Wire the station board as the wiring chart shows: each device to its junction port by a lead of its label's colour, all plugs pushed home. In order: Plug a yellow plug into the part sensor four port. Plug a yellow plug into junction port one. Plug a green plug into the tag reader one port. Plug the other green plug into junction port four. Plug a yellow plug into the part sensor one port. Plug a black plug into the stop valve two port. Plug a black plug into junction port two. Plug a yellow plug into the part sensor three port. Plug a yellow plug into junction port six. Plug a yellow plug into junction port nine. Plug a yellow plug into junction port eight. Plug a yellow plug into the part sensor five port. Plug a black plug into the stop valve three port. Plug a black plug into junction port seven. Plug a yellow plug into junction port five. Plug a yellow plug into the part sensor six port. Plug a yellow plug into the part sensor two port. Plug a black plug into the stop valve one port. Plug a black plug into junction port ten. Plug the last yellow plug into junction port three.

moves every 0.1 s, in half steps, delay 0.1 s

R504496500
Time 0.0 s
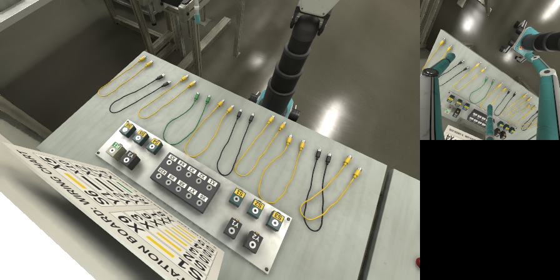C563 R483596428500600500590500456175t500404700i583548700m417548700e457564502

B504501500
B515505500
B530510500
B544515500
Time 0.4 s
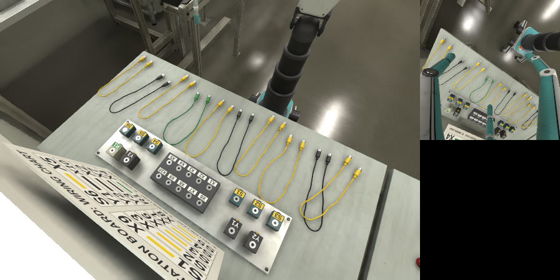C563 R482596425500600499590500456175t500404700i583548700m417548700e457564499

B553518500
B557519500
B555518500
B548516500
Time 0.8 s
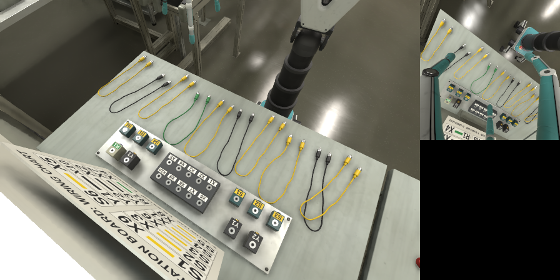C563 R480596401500600500590500456175t500404700i583548700m417548700e454565477

B536512500
B522506500
R501498508
hold
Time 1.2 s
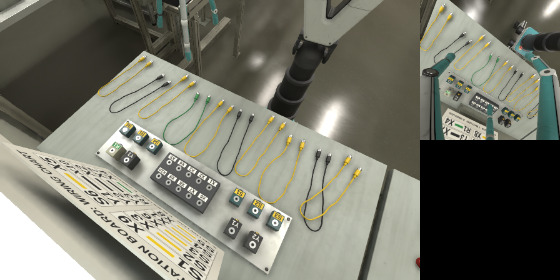C563 R478596387500600500590500456175t500404700i583548700m417548700e452563463

hold
hold
hold
hold
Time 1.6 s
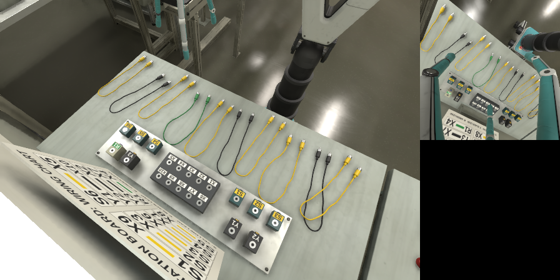C563 R477596388500600500590500456175t500404700i583548700m417548700e452563463

hold
hold
hold
hold
R512512497504496498500t500505500i496498500m504498500
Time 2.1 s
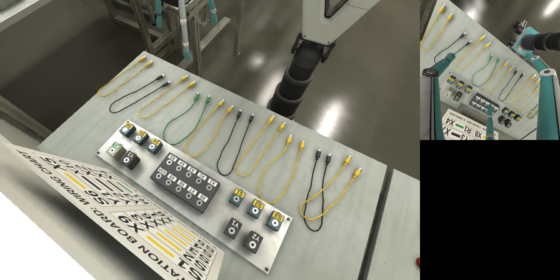C563 R478596388500600500590500456175t500404700i583548700m417548700e452564462

R521526494507494495500t500510500i491495500m509495500
R527540491511490493500t500512500i490494500m510494500
R529544489511490493500t500511500i491495500m509495500
R531544489511490493500t500511500i491495500m510495500
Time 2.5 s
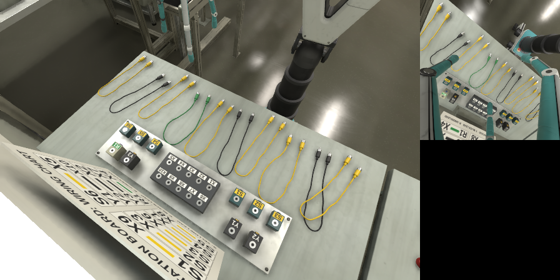C563 R480600387502600503591499458159t500414700i574543700m426543700e451566460

R531544487511490493500t500511500i491495500m509495500
R529544487511490493500t500511500i491495500m509494500e498516480
R527542487511490493500t500511500i491494500m509494500e498514482
R529544489511492493500t500511500i490494500m510494500e497508486
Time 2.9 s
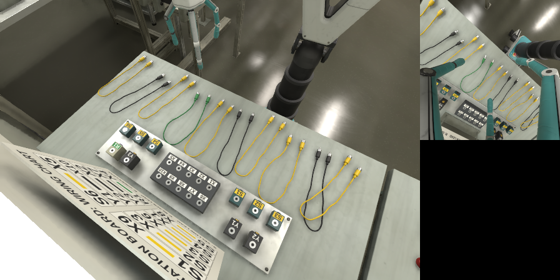C563 R485608386506599510593498464131t500429700i563536700m438536700e450571454

R529544489511492493500t500511500i490494500m510495500e497508486
R529544489511490493500t500511500i490495500m510495500e498504484
R529544489509490493500t500511500i490495500m510494500e500504484
R531546489509490493500t500511500i490494500m510494500e498508482
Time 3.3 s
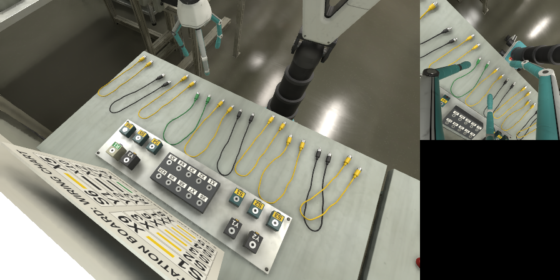C563 R489616384509598517595496469102t500444700i550529700m450529700e450573449

R529546489509490493500t500512500i490494500m510494500e498510480
R529544489511490493500t500512500i490494500m510494500e498510478
R527544489511490493500t500512500i490494500m510494500e500512478
R529546491511490493500t500512500i489494500m511494500e500510476
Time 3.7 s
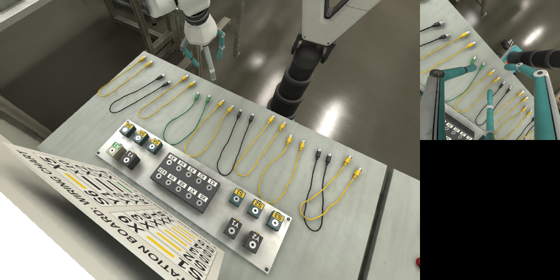C563 R494624383512596524596494474071t500460700i537522700m463521700e449575443

R529544491511492493500t500513500i489494500m511494500e498508478
R521530494507494495500t500506500i489494500m511494500
Rt500505500i495497500m505497500
Ri499499499m501499499
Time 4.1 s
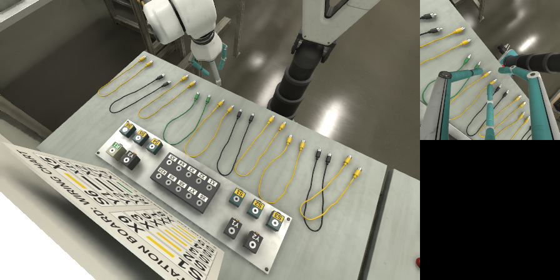C563 R498631381515594530597492479040t500475700i524514700m477514700e449577438

Rt500509498i492495497m508495497
Rt500501500i498499500m502499500
hold
hold
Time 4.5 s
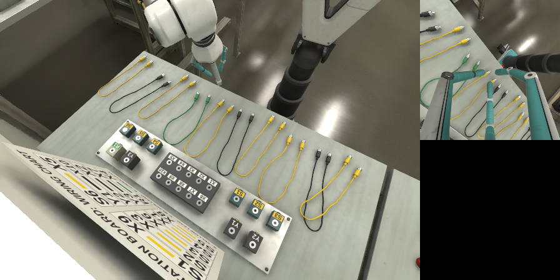C563 R498632381515594530597491479026t500481699i517510698m483510698e449577438

R504498500t500499500
R506496501
hold
hold
hold
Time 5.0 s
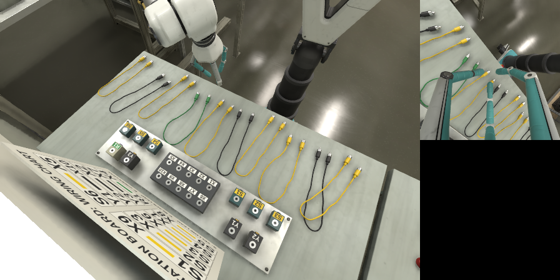C563 R499632381515594530597491479032t500478700i519511700m481511700e449577438

Rt500491500i492495500m508495500
Ri488493500m512493500
Ri488493500m512493500
hold
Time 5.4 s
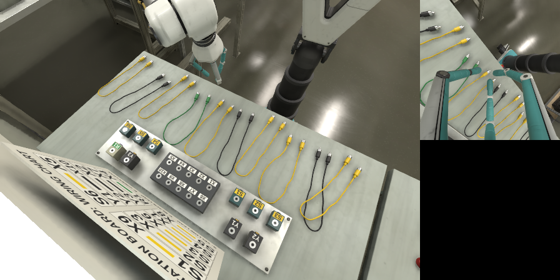C563 R499632381515594530597491479023t500469700i510506700m490506700e449577438

hold
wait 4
R492520503508500499500
R478542504517500496500
R467562507523500494500
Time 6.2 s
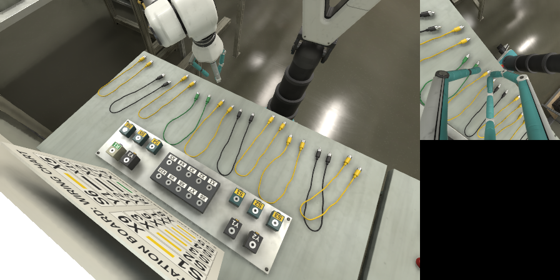C563 R499632382515594531597491479018t500469700i506504700m494503700e449577438

R461568506523498494500e503508494
R463568508523498494500e501506490
R465566509523498494500e500502484
R465568509523498494500e500506478
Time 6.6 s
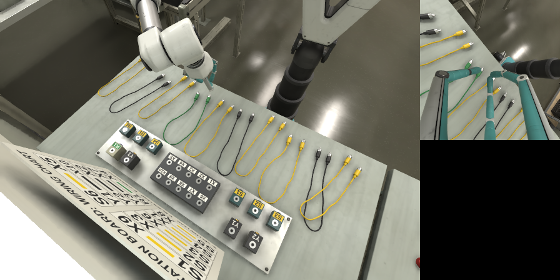C563 R492643383519588544597490479018t500469700i506504700m494503700e450580435

R463566506522498496500e501504474
R461566508522498496500e503504470
R465562509521500496500e503504468
R475544508514500497500e502502478
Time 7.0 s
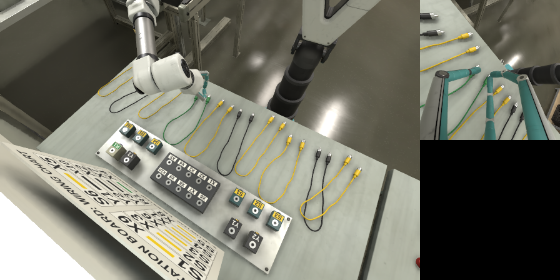C563 R485655386522579557597489478018t500469700i506504700m494503700e450581429

hold
hold
hold
hold
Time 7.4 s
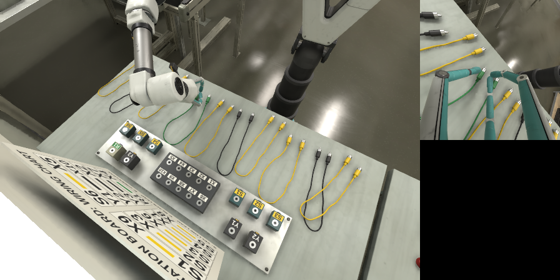C563 R483660386523576561597489477018t500469700i506504700m494503700e450581427

hold
R502500502
R502504502500498500500
R500508502
R502512500
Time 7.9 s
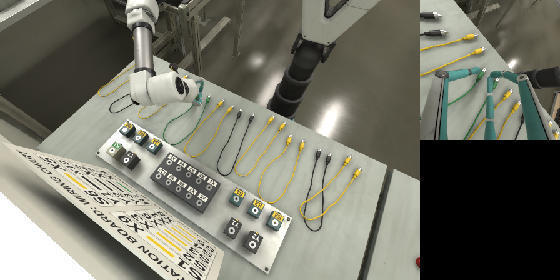C563 R482660387522576561597490478018t500469700i506504700m494503700e450581427

R502512498500498500500
R502512498500496500500
R502512498
R502512500
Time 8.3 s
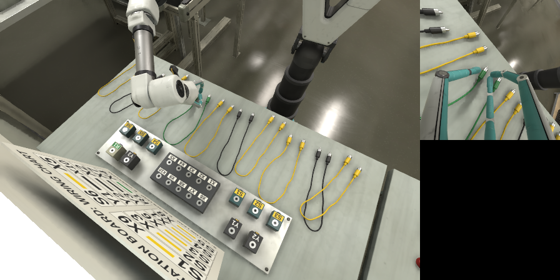C563 R482662386522576561597489479018t500469700i506504700m494503700e451582426

R502510500500498500500
R502508500
R504506500
R504504500
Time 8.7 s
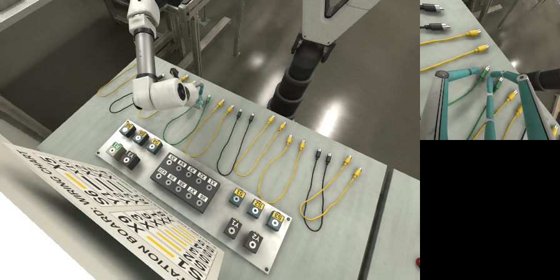C563 R482664386521576562597489481018t500469700i506504700m494503700e451583425

R504502500
R502502500
hold
R504502500
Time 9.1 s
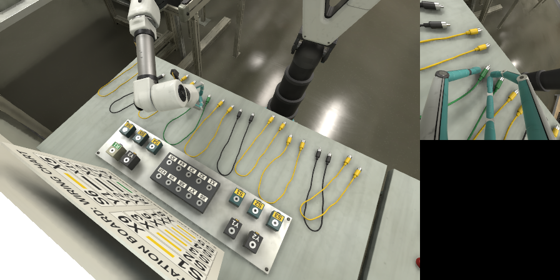C563 R482665386521576562597489481018t500469700i506504700m494503700e451584425

hold
R504502500
hold
R502502502
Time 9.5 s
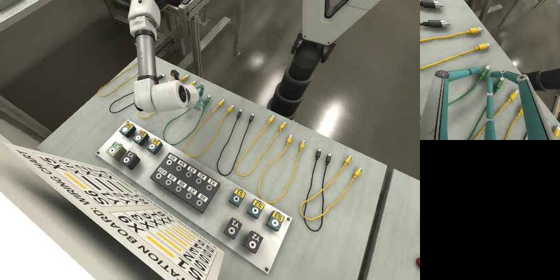C563 R482666386521576562597489481018t500469700i506504700m494503700e451584425

hold
R502502500
hold
R502502500
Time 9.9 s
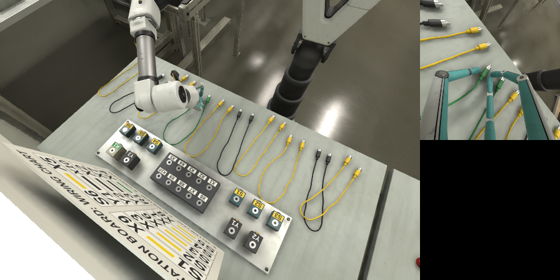C563 R482667386521576562597489481018t500469700i506504700m494503700e451584425

hold
hold
R502500500
R502502500
hold
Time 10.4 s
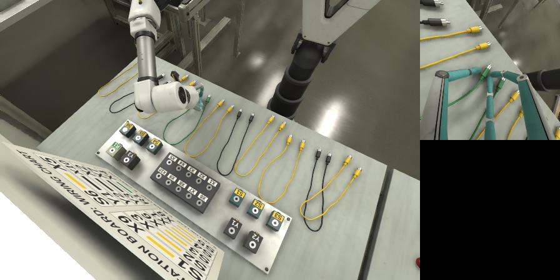C563 R482667386521576562597489481018t500469700i506504700m494503700e451584425

R502498500
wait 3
R504498502
hold
Rt500504501
Rt500510503
R504498500t500509502
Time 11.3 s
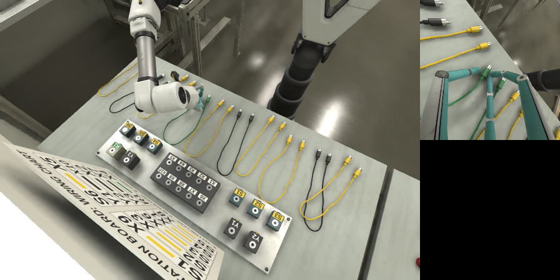C563 R482667386521576562598489481017t500470700i506504700m494503700e451584425

hold
hold
hold
hold
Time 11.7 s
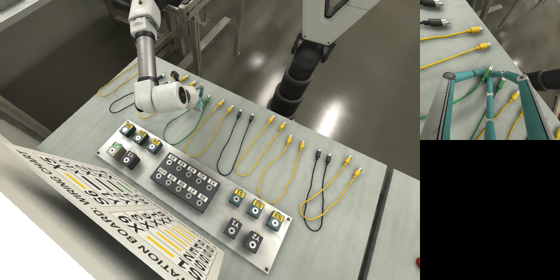C563 R482667386521576562598489481011t500478702i506504700m494503700e451584425

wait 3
R504498500
R504496500
hold
Rt500502500
hold
hold
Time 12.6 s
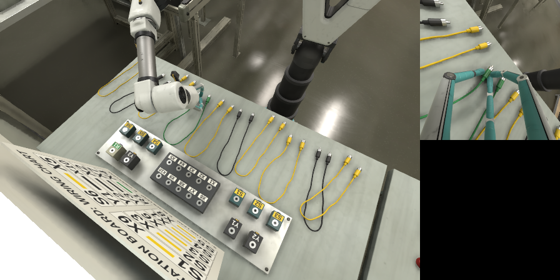C563 R482667386521576562598489481011t500479702i506504700m494503700e451584425

Rt500503501
Rt500505501m501499499
Rt500519496m502498499
Rt500524493i499499500
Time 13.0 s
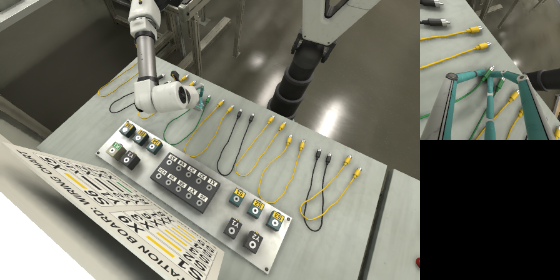C563 R482667386521576562597489481009t500483703i506505700m494505700e451584425

Rt500525491i498497499m502495498
R504498502t500525490i497492498m502488497
Rt500524490i496487496m503480495
Rt500524490i495481495m508475493
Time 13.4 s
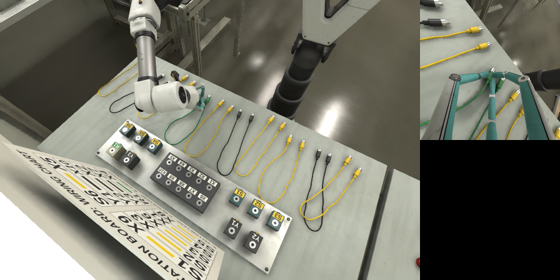C563 R482667386521576562597489481009t500492700i507509701m492512701e451584425

hold
hold
Rt500498501i494506500m508488496
Rt500497503i496507501m512482493
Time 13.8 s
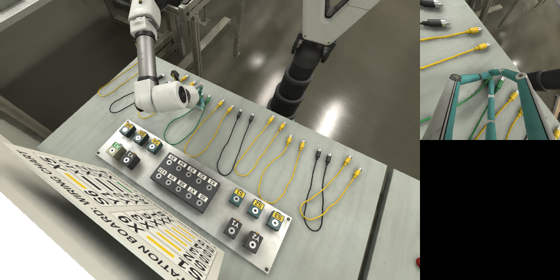C563 R482667386521576562597489481007t500495699i509497699m489510702e451584425

Rt500496503i496506500
Rt500500501i493510500
R502502502t500510496i494505499m508487495
Rt500518493i497501499m508487495
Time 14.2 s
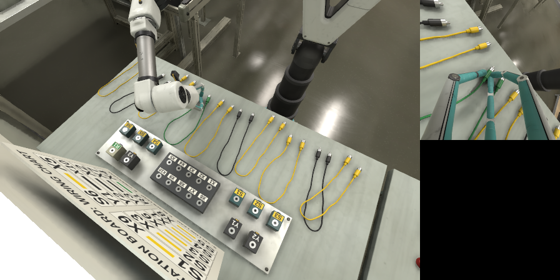C563 R482667386521576562597489481008t500484703i505507700m495505699e451584425

Rt500520493i491490494m509492494
Rt500525490i491489493m512488492
Rt500525491i489490493m515483491
Rt500524490i484484490m515478490
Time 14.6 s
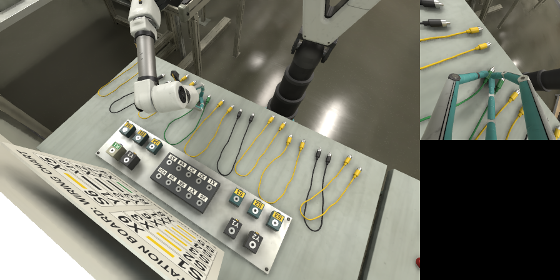C563 R482667386521576562597489480003t500492700i504504698m496509699e451584425

Rt500524489i482484489m512473489
Ri483484489
Ri482484489
hold
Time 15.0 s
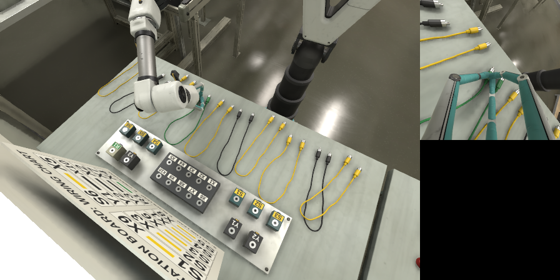C563 R482666386521576562597489480000t500493699i502501695m496509698e451584425

hold
Rm505488496
Rm507481494
Rm509475491
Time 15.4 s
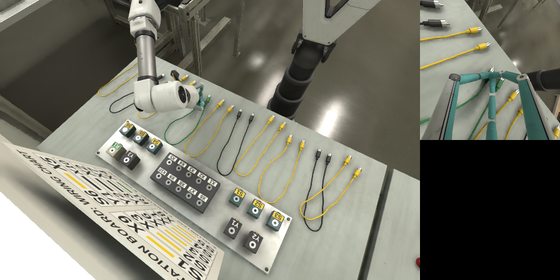C563 R482666386521576562597489480000t500494699i502499695m500508696e451584425

Rm512474489
Rm512474489
hold
Rm505486495
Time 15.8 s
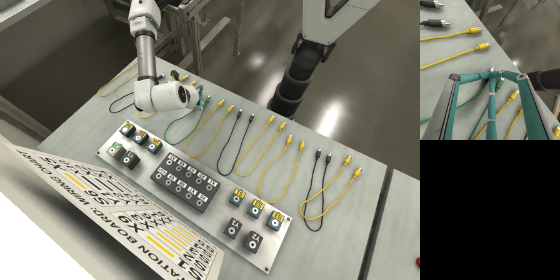C563 R482666386521576562597489480000t500493699i503498695m501505696e451584425

R502502502t500492501i510510505m486502504
R502500502t500488501i513512505m483504504
R504494502m483504504
R504484502t500494500m486503502
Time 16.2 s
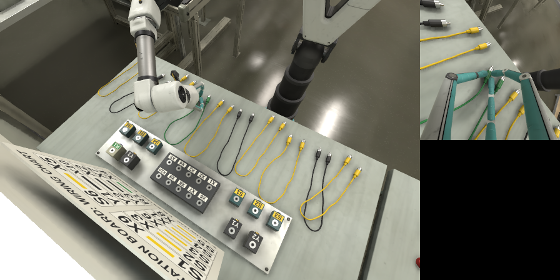C563 R482667386521576562597489481016t500484700i513507699m490508699e451584425

R504478502500496496500m496501501
R500482502501488488500
R500488500504482482500m502499500e500492482
R498492500506478479500e501486472
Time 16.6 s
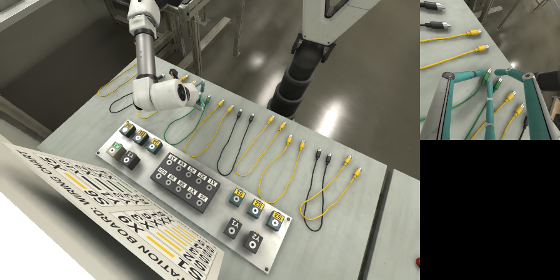C563 R482664386521575563598486484026t500481699i516510700m482510700e451583425

R500494498506476477500e501482466
R500494500507476475500e501482466
R500494500507476475500e501484466
R498492500506476477500e501482466
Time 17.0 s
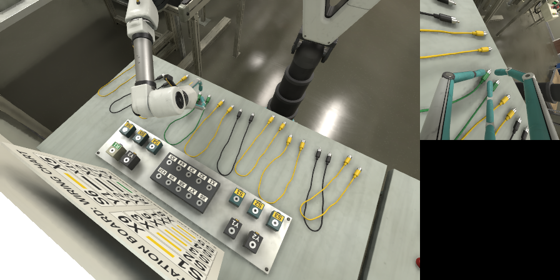C563 R482663387523569568596472497025t500481699i516510700m484509700e451581420

R500492500506480481500e503486472
Re502490484
hold
hold
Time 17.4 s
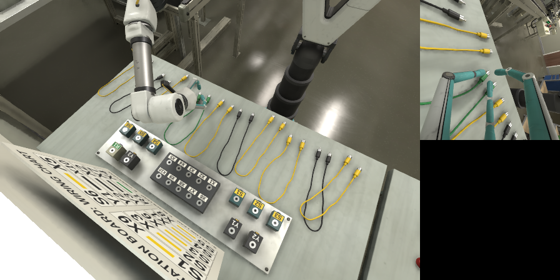C563 R481662387522565573592462505025t500481699i516510700m484509700e452578415

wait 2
R504504500500496500500
R506508501500492500500e503496488
R508512501500488500500e504492480
R508510501500488500500e504488478
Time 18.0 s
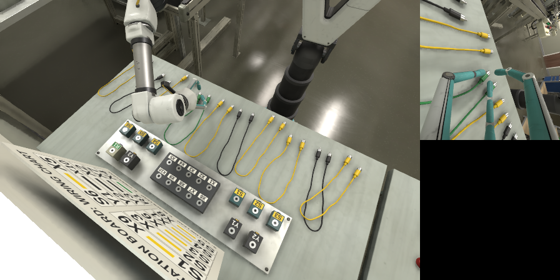C563 R481663387521565573592462507025t500481699i516510700m484509700e452578414

R508510501e502490482
R504508500e501492488
R504508502e501492492
R502504502e501492494
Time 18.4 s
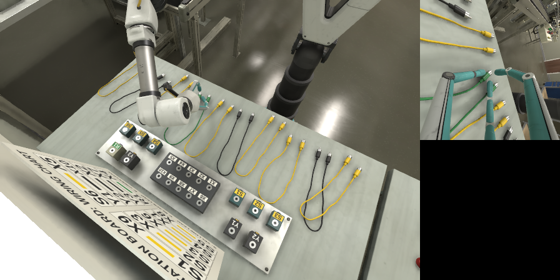C563 R482665387517564575592462512025t500481699i516510700m484509700e452576410

R504504502
R502502500
R502502500
hold
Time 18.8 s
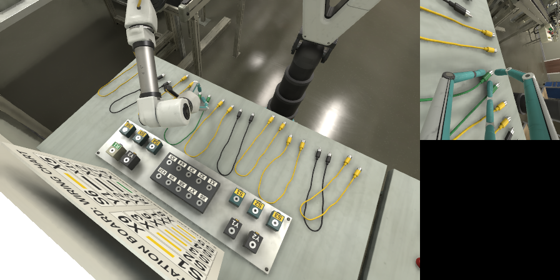C563 R482666387517564574592462512025t500481699i516510700m484509700e452575409

R504502500
hold
R504502500
hold
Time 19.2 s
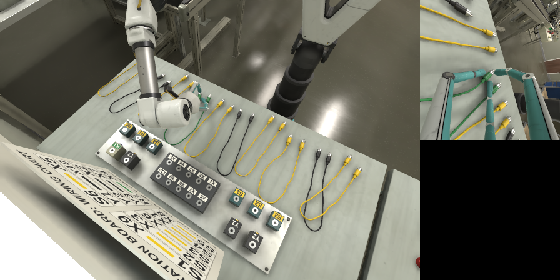C563 R482667387517565574592462512025t500481699i516510700m484509700e453576409

R502502502
R502502502
R502498500
R504496500m499500500
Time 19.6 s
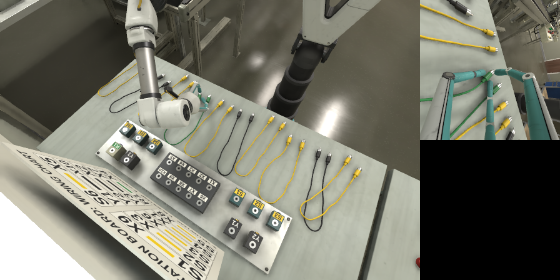C563 R482667387517565574592462512024t500482699i516510700m484509700e453576409

hold
hold
hold
hold
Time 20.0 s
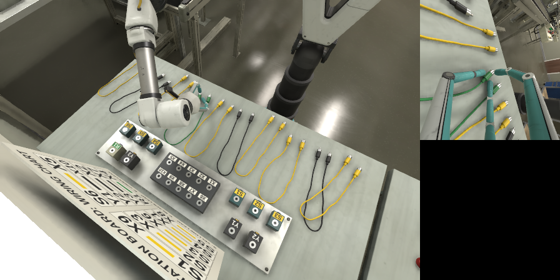C563 R482667387517565574592462512025t500481699i516510700m484509700e453576409

R502500502t500502500i497498500m501499500
Rt500505500i495497500m504498500
hold
Rt500505500i495497500m504497500
